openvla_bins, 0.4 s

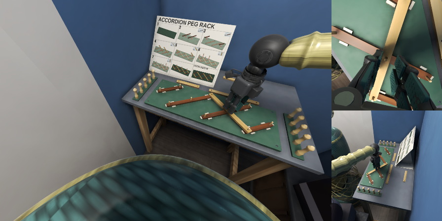R 288 -19 517, 0 63 77, 90 -34 27, 27. Base. Camera 435, 0 -64 -77

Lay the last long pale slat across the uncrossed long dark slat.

146 97 138 127 99 94 61 128 128 128
